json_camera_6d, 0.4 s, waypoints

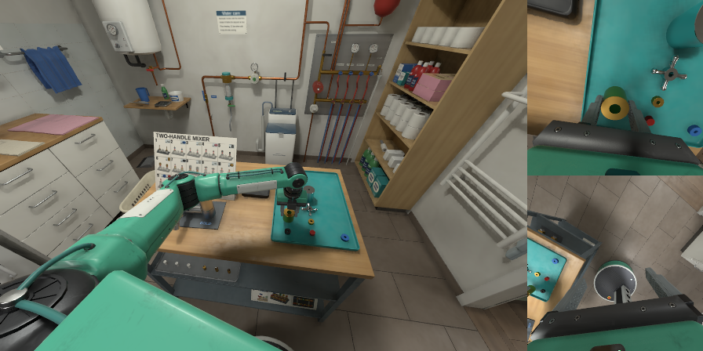R 521 182 303, 0 76 65, 57 53 -62, 110. L 107 158 737, 0 76 65, 100 5 -6, 46. Base. Camera 1478, 0 -76 -65
{"right": {"position": [0.521, 0.182, 0.303], "rotation": [0.819, -0.374, 0.436, 0.574, 0.533, -0.622], "gripper": 0.110}, "left": {"position": [0.107, 0.158, 0.737], "rotation": [0.079, -0.646, 0.759, 0.997, 0.053, -0.059], "gripper": 0.046}, "base": [0.000, 0.000, 0.000]}

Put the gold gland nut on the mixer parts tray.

{"right": {"position": [0.522, 0.182, 0.303], "rotation": [0.819, -0.374, 0.435, 0.574, 0.533, -0.622], "gripper": 0.110}, "left": {"position": [0.107, 0.166, 0.743], "rotation": [0.077, -0.646, 0.759, 0.997, 0.051, -0.057], "gripper": 0.039}, "base": [0.000, 0.000, 0.000]}
